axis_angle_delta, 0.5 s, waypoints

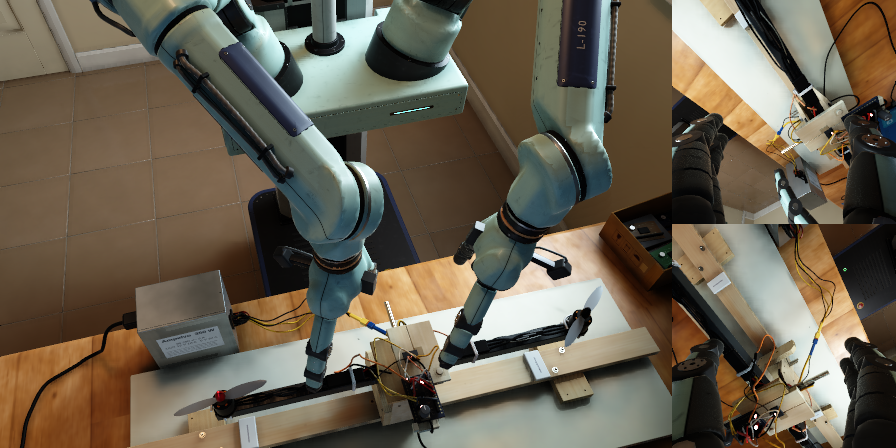R 641 -140 207, 0 1 -100, -80 60 0, 152, tips 0 -92 177, 15 90 178, -15 90 178. L 666 37 231, -1 -25 -97, 83 -54 13, 152, tips 0 92 177, 15 -91 178, -15 -91 178. Camera 1015 -230 945, -59 14 -79, 25 97 -1

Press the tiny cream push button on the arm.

right position: 0.0 -0.1 -0.3; thumb: 0.0 0.0 0.0; index: 0.0 0.0 0.0
left position: 0.0 -0.1 -0.8
